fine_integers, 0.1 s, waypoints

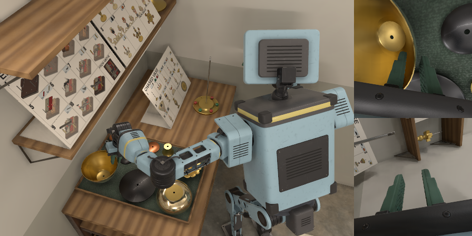R 477 -34 341, 62 70 34, -23 -25 94, 29. L 264 742 92, -4 31 -95, 14 -94 -31, 22. Base. Camera -591 700 1274, 64 -21 -74, -32 -95 -1
47655,-3418,34095,5434,14328,20407,2869,26430,74166,9207,-28202,-2115,291,2166,0,0,0

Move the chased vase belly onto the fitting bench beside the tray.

47656,-3419,34095,5433,14327,20406,2869,26439,74180,9018,-28235,-2089,374,2165,5,-4,-6
